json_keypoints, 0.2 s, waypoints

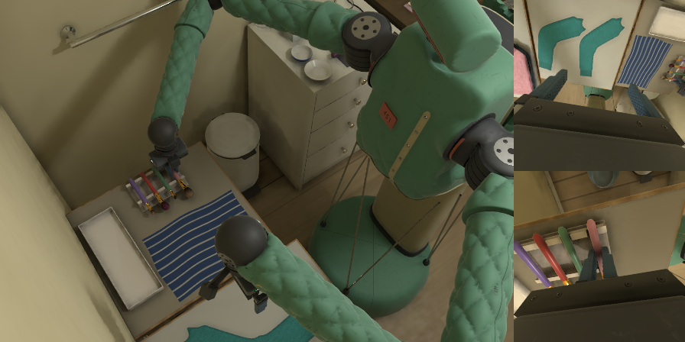R 659 -412 832, 0 0 -100, -100 -5 0, 11. L 738 155 1235, 0 0 -100, 0 -100 0, 110. Base. Camera 908 455 2224, -29 -44 -85, -84 55 0
{"right": {"points": [658.7, -412.4, 951.8, 674.8, -411.3, 831.9, 643.6, -412.8, 831.7]}, "left": {"points": [738.5, 154.5, 1355.2, 738.3, 89.9, 1235.1, 738.2, 219.9, 1235.4]}, "base": [0.0, 0.0, 0.000]}

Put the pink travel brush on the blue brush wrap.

{"right": {"points": [659.2, -412.1, 961.9, 674.0, -411.0, 842.0, 645.3, -412.3, 841.9]}, "left": {"points": [738.4, 154.8, 1355.1, 738.3, 90.0, 1235.0, 738.2, 220.0, 1235.2]}, "base": [0.2, 0.0, 0.000]}
